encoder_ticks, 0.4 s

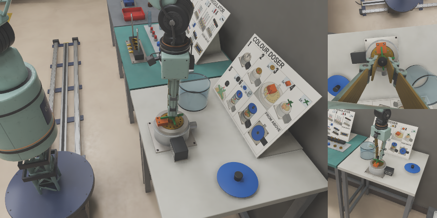R joints 27 32 116 0 32 -14, 630 -303 145, 0 0 -100, 22 97 0, 28. Torso joints 165. Base. Camera 426 -978 786, 18 71 -68, 97 -24 1
2353,2415,3365,2050,2413,1889,28,165,0,0,2048

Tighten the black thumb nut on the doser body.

2353,2415,3366,2049,2413,1948,0,165,0,0,2048
